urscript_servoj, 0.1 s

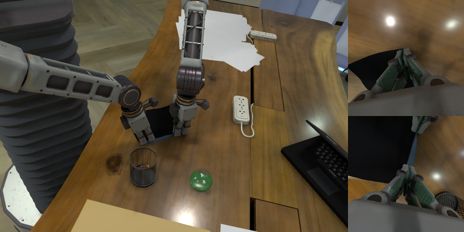R joints 76 -16 -123 72 -102 41 18, 387 275 24, 6 30 -95, 98 -19 0, 0. L joints 27 74 -64 107 63 -63 -64, 410 406 18, -1 0 -100, 98 -18 -1, 2. Torso joints 461. Camera 922 -29 717, -58 44 -69, 54 84 9
servoj([1.3201, -0.2717, -2.1457, 1.2524, -1.7761, 0.7224, 0.3144]) # right
rq_move(254) # right
servoj([0.4765, 1.2837, -1.1143, 1.8668, 1.0945, -1.0921, -1.1147]) # left
rq_move(251) # left
set_torso([0.461])

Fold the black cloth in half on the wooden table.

servoj([1.3166, -0.2736, -2.1466, 1.2471, -1.7758, 0.7210, 0.3117]) # right
servoj([0.4748, 1.2809, -1.1157, 1.8606, 1.0954, -1.0870, -1.1190]) # left
rq_move(255) # left
